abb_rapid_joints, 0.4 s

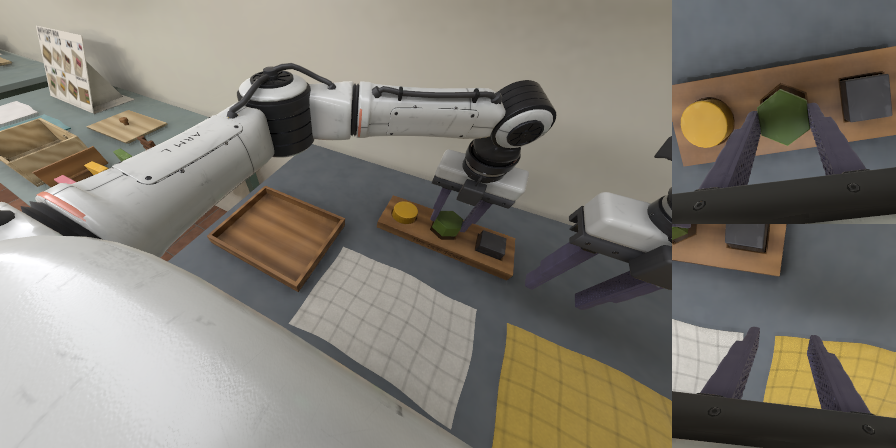R joints 89 46 -75 113 90 -101 67, 432 -190 117, 9 -1 -100, -1 -100 0, 55. L joints 91 4 -90 70 80 -85 65, 555 -25 64, 21 -1 -98, -3 -100 0, 53. Torso joints 332. Base. Camera 138 37 447, 56 31 -76, 48 -88 0
T_ROB_R: MoveAbsJ [88.7,46.1,-75.4,113.0,89.8,-101.3,67.1], vmax, fine, tool0;
T_ROB_R: g_MoveTo 55.0;
T_ROB_L: MoveAbsJ [91.5,4.2,-90.2,70.4,80.3,-85.1,64.9], vmax, fine, tool0;
T_ROB_L: g_MoveTo 53.4;
Set_torso [332.0];
Set_base [0.0,0.0,0.0];

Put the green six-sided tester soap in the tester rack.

T_ROB_L: MoveAbsJ [91.1,4.0,-90.3,70.2,80.0,-84.9,65.4], vmax, fine, tool0;
T_ROB_L: g_MoveTo 49.1;
